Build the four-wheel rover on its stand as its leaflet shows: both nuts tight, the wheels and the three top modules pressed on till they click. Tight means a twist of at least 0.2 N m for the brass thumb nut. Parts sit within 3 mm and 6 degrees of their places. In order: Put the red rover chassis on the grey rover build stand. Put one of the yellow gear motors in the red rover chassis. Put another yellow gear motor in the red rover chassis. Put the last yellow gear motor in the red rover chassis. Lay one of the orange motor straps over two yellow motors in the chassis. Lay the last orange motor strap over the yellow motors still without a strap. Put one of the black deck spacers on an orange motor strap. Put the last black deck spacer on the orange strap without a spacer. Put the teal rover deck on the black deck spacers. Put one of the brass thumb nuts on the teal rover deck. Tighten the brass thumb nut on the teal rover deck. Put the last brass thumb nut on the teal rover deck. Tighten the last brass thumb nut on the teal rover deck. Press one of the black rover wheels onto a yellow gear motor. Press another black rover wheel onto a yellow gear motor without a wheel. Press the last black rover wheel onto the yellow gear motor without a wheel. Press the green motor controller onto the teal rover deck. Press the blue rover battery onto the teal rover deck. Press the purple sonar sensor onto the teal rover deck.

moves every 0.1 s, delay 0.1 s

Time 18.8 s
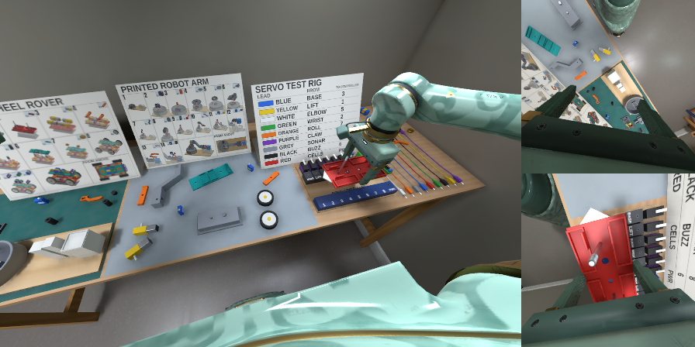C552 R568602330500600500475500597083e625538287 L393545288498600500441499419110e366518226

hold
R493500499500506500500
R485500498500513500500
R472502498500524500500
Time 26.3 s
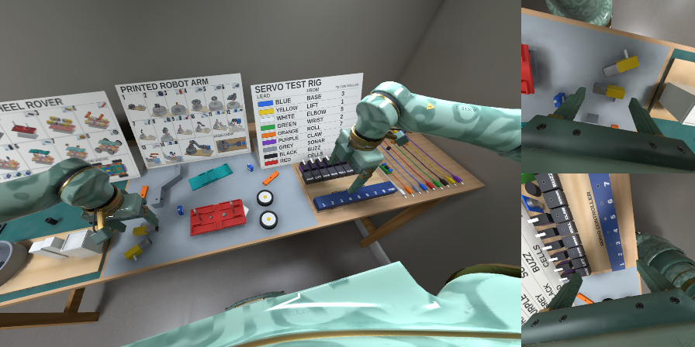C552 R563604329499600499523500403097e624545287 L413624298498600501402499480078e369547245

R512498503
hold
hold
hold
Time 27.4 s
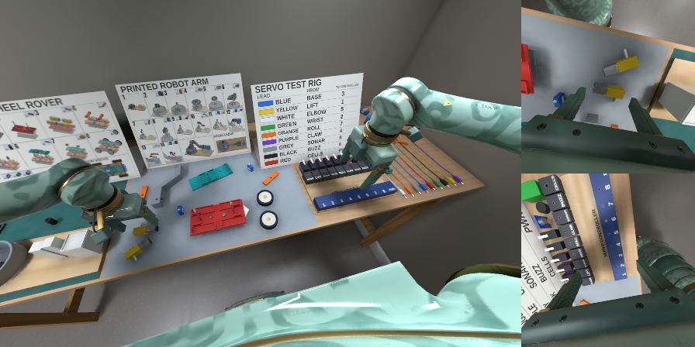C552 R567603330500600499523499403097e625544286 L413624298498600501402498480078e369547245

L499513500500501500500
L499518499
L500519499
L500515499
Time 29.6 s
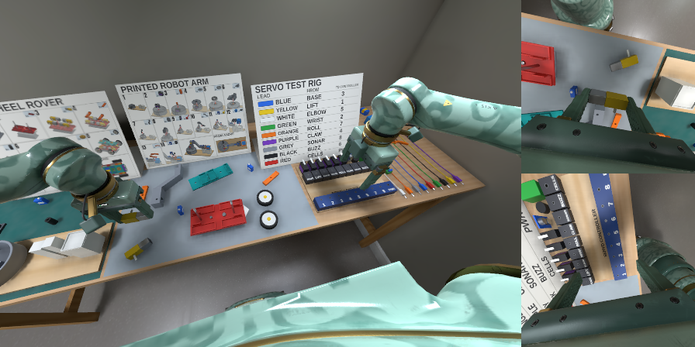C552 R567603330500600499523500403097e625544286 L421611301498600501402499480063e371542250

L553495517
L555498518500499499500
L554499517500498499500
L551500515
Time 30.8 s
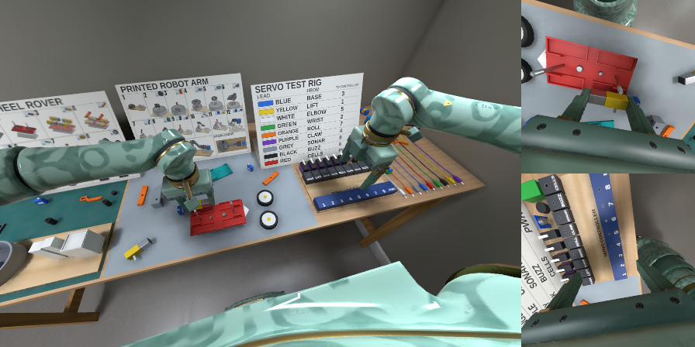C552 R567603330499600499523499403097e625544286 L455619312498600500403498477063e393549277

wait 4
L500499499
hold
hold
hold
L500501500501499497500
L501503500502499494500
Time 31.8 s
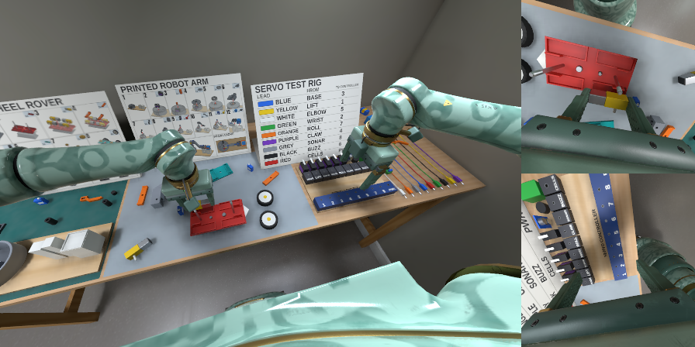C552 R567603330499600499523499403097e625544286 L455618312498600500403499477063e392549277

L500506499502500494500
L500507498501500496500
L500507498
L501507497500500499500
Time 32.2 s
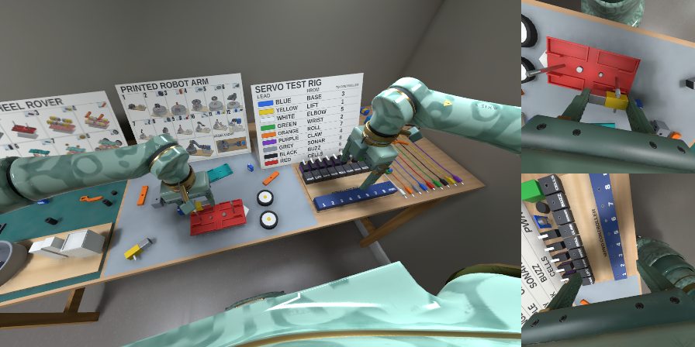C552 R567603330499600499523499403097e625544286 L455621312506600502403506476063e390553274

L500506497
L498504498
L498504499499500503500
L500504499498500506500
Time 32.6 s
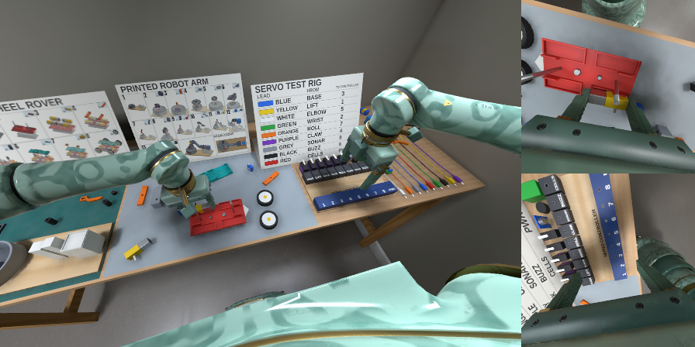C552 R567603330500600499523499403097e625544286 L455623311506600502403506476063e390554274

L501503500498500506500
L501502500499500504500
L500501500
hold
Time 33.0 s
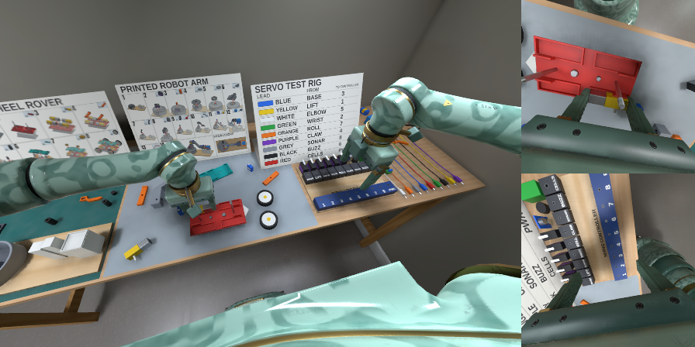C552 R567603330500600499523499403097e625544286 L455625311498600500403498476063e393553277

hold
L500500500500500500514
L500500500500500500510
hold
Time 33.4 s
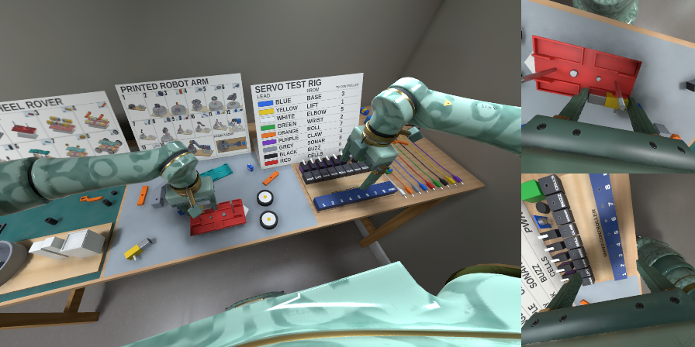C552 R567603330499600499523499403097e625544286 L455625311498600500403498476077e393553277

hold
hold
hold
L501482499
L501464499
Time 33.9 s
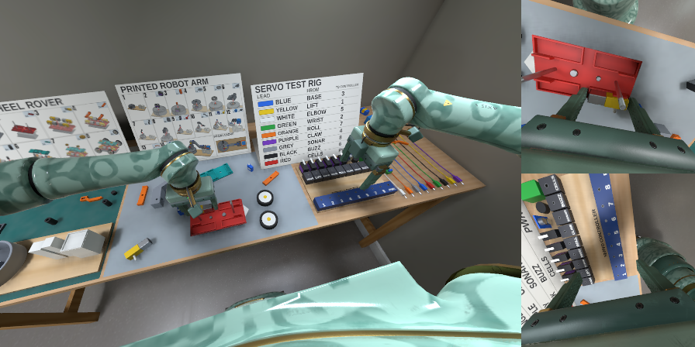C552 R567603330500600499523499403097e625544286 L455625311498600500403498476073e393551277

L496455497500498500500
L489456493500496500505
L477468485500492500500
L464482478500487500500
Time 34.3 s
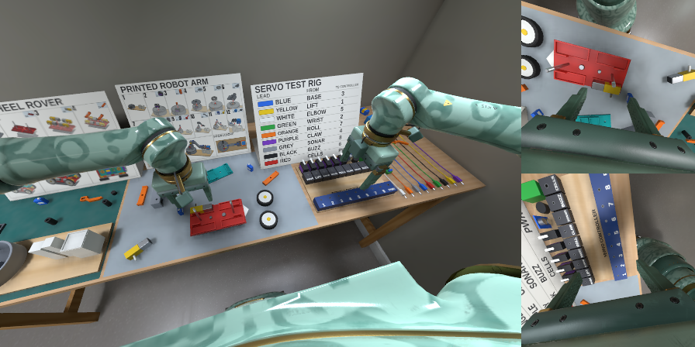C552 R567603330499600499523499403097e625544286 L452606309499600501404499472078e387541273

L454493471500483500500
L450499467499482500500
L449502466499481500500
L451502468500481500500
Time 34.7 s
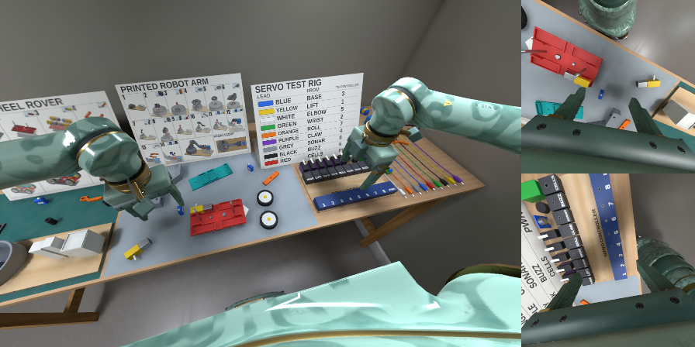C552 R567603330499600499523499403097e625544286 L433604297499600501413499450078e372540252

L455502471500483501500
L461505475499486501500
L474517484499490500500
L486529492499495500500
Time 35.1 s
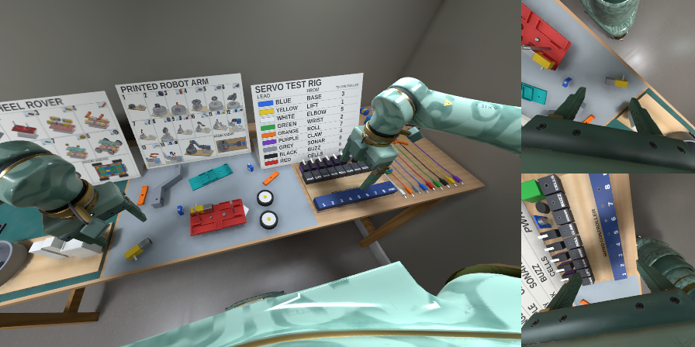C552 R567603330499600499523500403097e625544286 L415605286499600501427500432078e365541233

L495537497
L500538499
L501529499
L500516500
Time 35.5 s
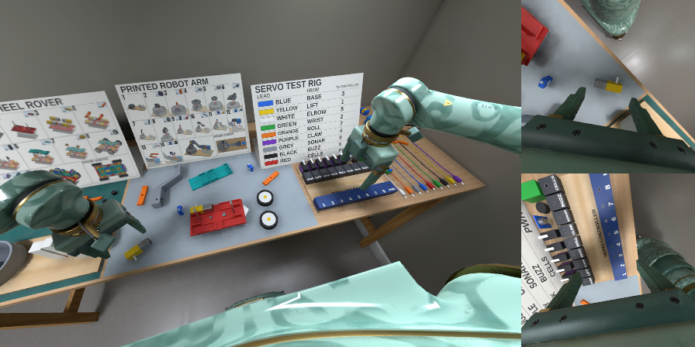C552 R567603330500600499523499403097e625544286 L414621285499600499429499430078e365547234

L500507500
hold
hold
hold
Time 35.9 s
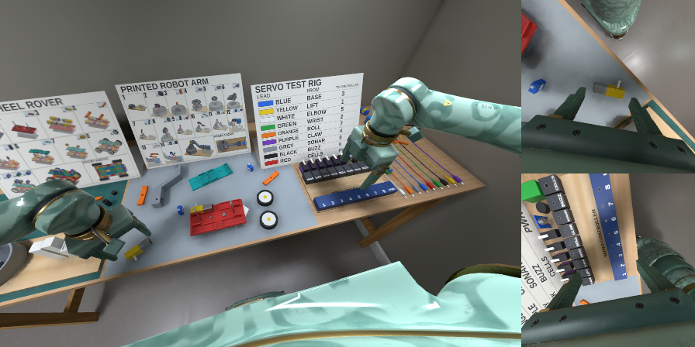C552 R567603330500600499523499403097e625544286 L413624285499600500429499430078e365548234

L500506499
L499513499
L499519499
L500519500
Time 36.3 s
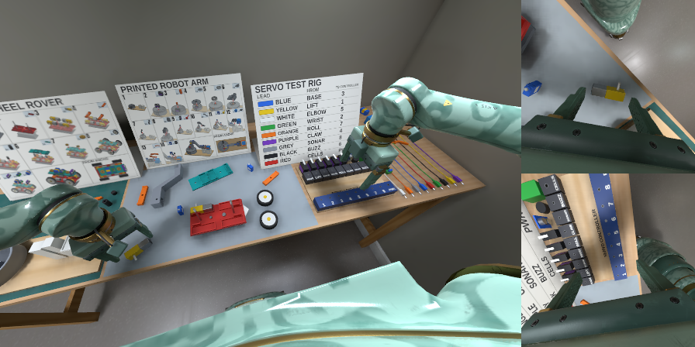C552 R567603330500600499523499403097e625544286 L413629285499600500429499430078e366550235

L500515499
L500508499
L500503499
L500501500
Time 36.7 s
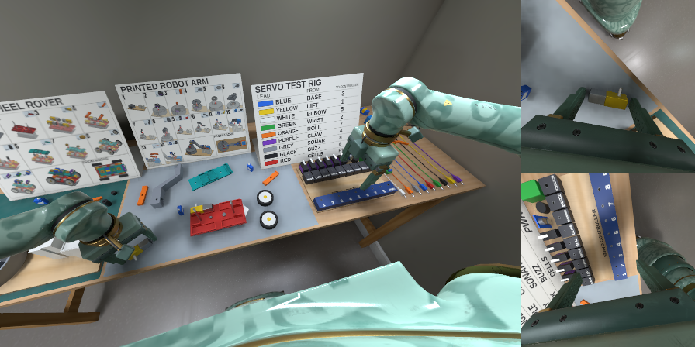C552 R567603330500600499523499403097e625544286 L413633285499600500429499430078e366552236

hold
L500500500500500500476
hold
hold
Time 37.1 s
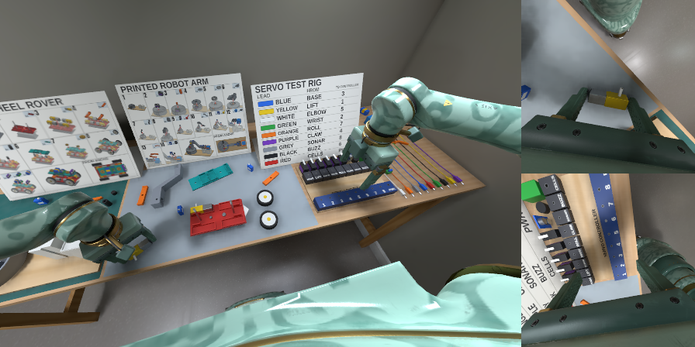C552 R567603330500600499523499403097e625544286 L413633285499600500429499430063e366552236

hold
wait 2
L500491499
L500481499
L500466500
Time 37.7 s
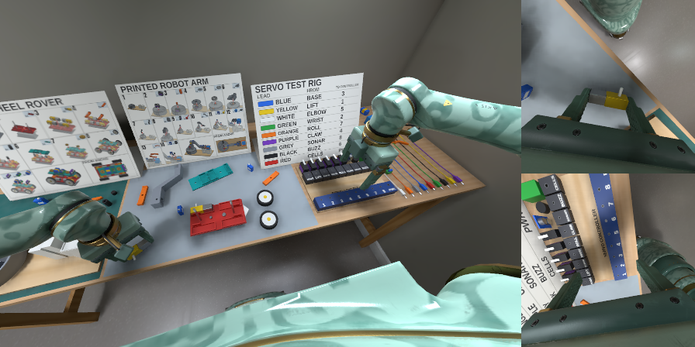C552 R567603330500600499523499403097e625544286 L413629285499600500429499430063e366550235

L503455501
L511455502500503500500
L521463505500507500500
L536477510499513500500
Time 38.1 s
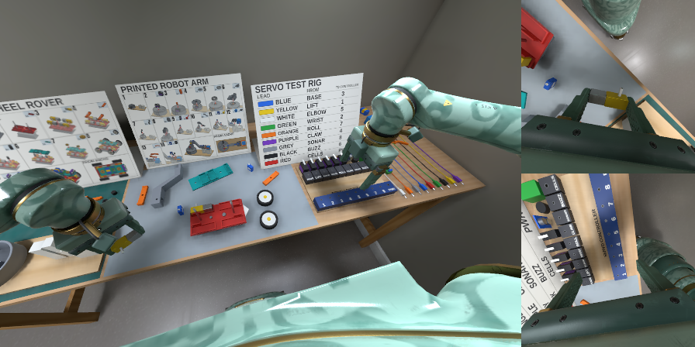C552 R567603330500600499523500403097e625544286 L418612286499600501425499433063e366544236

L549490514499517500500
L556497516500519500500
L557498515500519500500
L556498514500519499500
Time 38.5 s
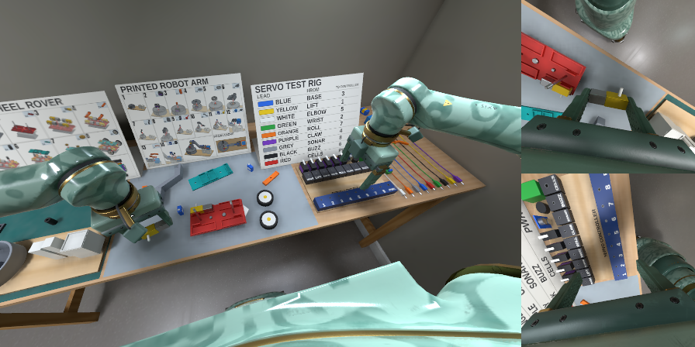C552 R567603330500600499523499403097e625544286 L440609292498600500411498455063e376544259

L552500514501518499500
L541504511501514499500
L527508507500510499500
L513515503
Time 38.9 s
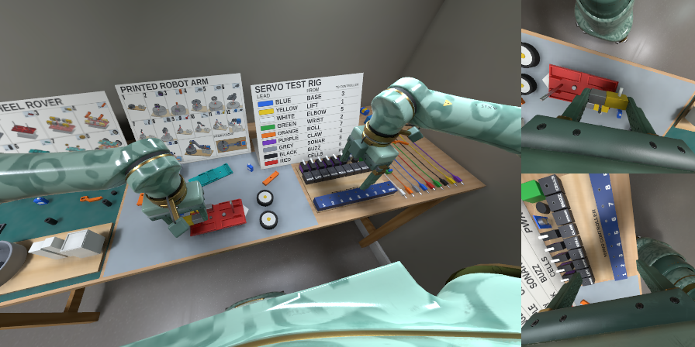C552 R567603330500600499523499403097e625544286 L457611297498600500403498475063e389545274

L504520500
L500518499
L499512499
L499505500
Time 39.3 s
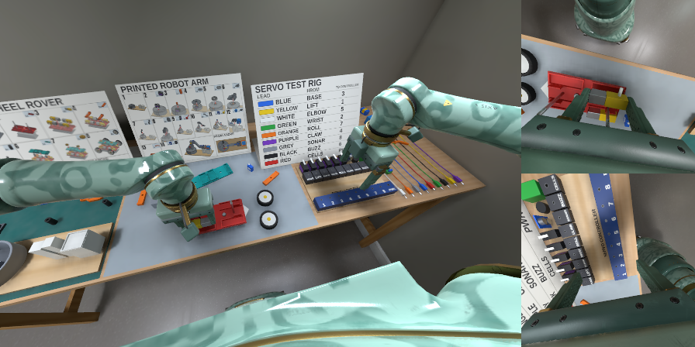C552 R567603330500600499523499403097e625544286 L458618297499600500403499476063e390550275

L500501500
hold
hold
L501501500501500497500
L502504500502501495500
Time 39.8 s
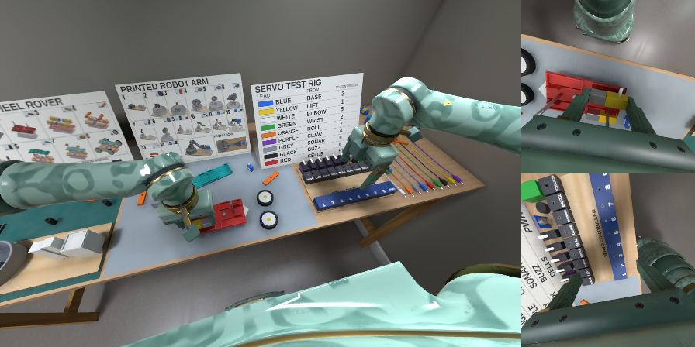C552 R567603330499600499523499403097e625544286 L459619297500600501403501476063e389550274

L501505500502500495500
L500506500501500496500
L500507501500500497500
L500507502
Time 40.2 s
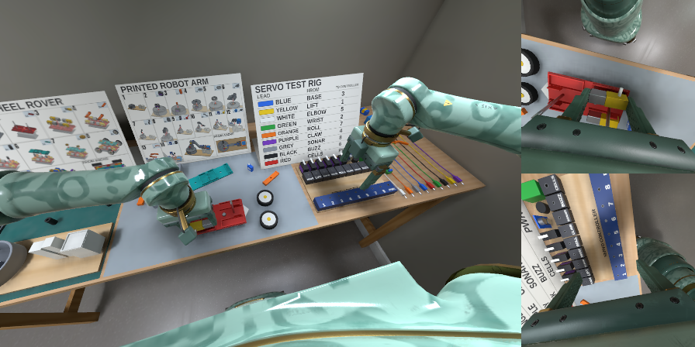C552 R567603330499600499523499403097e625544286 L459621297506600502403507477063e387553271

L498505501
L497504499
L498503499500500503500
L501503500499500506500
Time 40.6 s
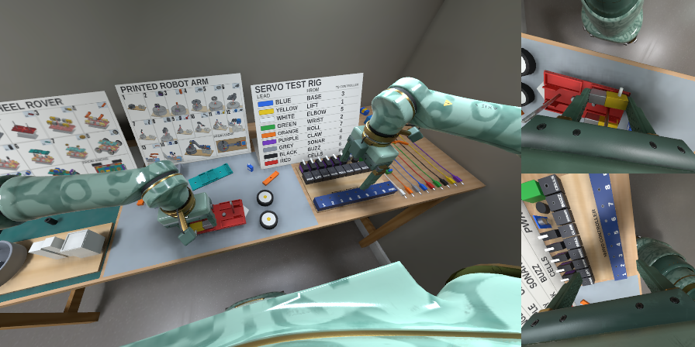C552 R567603330500600499523499403097e625544286 L458624298505600502403506477063e388554271

L502503500499500506500
L502503499499500504500
hold
hold
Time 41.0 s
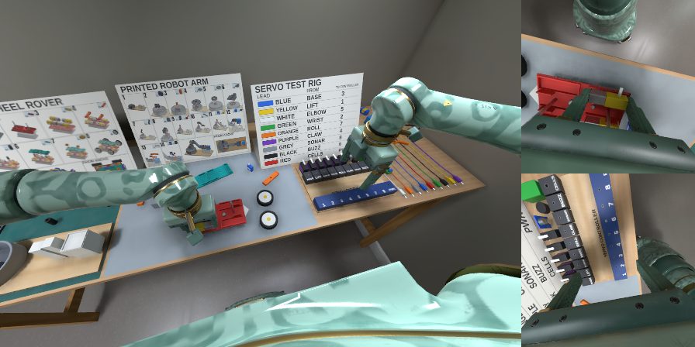C552 R567603330500600499523499403097e625544286 L459625297499600501403499477063e391553275

L500500500500500500500
hold
L500500500500500500514
L500500500500500500510
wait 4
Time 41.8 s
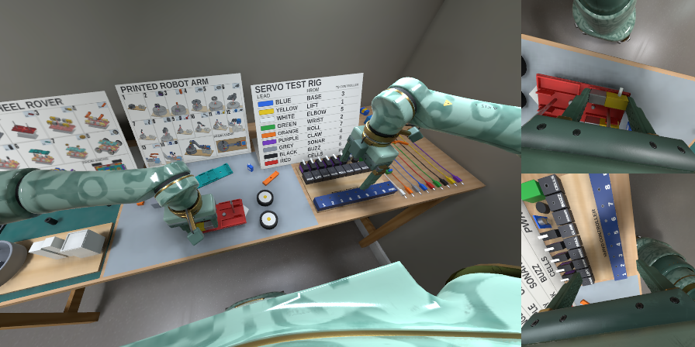C552 R567603330500600499523499403097e625544286 L459625298499600500403499477073e391553275

hold
hold
L500484499
L500467498
L500454498
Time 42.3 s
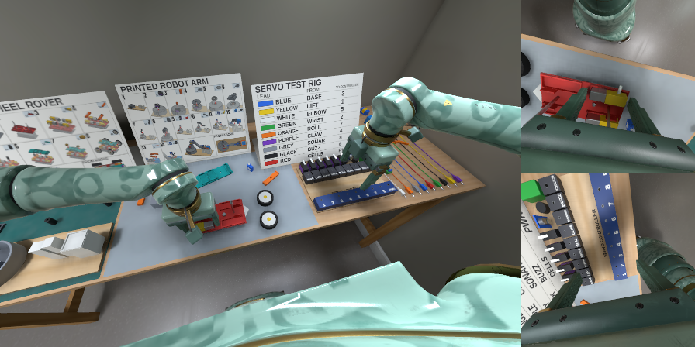C552 R567603330500600499523499403097e625544286 L459618297499600501403499477073e390549275

L501451499
L500461500
L500476500
L500489500
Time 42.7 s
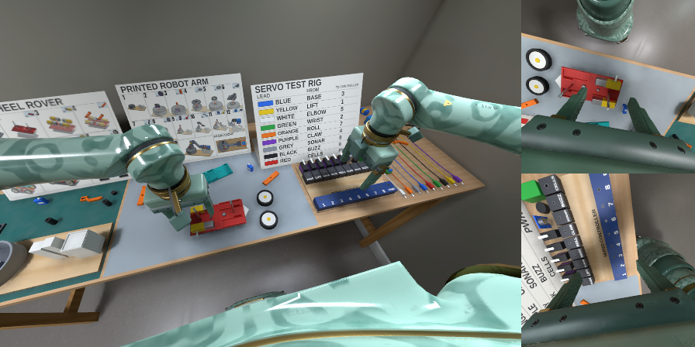C552 R567603330499600499523499403097e625544286 L459602297499600501403499477073e389540275

L500496499
hold
hold
L500500500
B500503499
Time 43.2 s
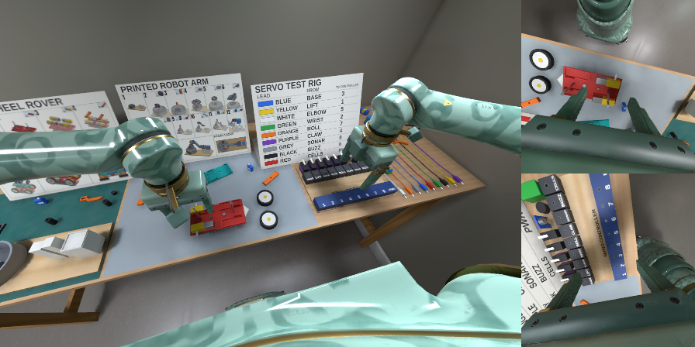C552 R567603330499600499523499403097e625544286 L459601297499600501403499477073e389539275

B500509496
B500516493
B500522491
B500529488
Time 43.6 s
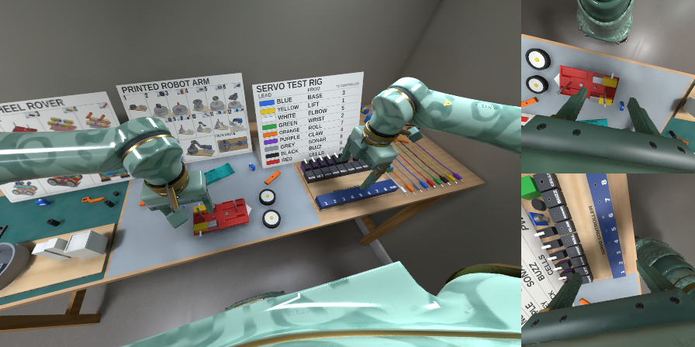C552 R567603330499600499523499403097e625544286 L459601297498600500403499477073e389539275

B500535486
B501540483
B501545481
B501550479
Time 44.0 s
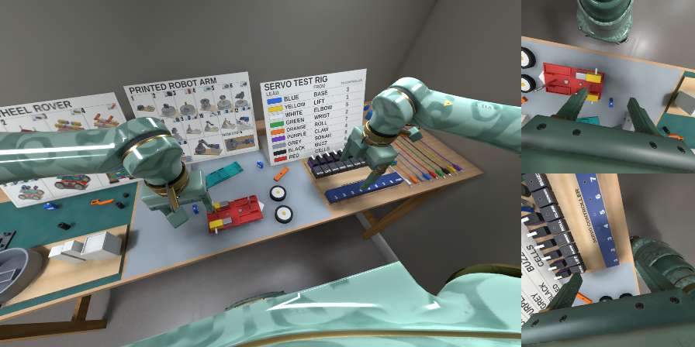C552 R567603330499600499523499403097e625544286 L459601297498600500403499477073e389539275

B501554478
B501558476
B501561475
B501563474
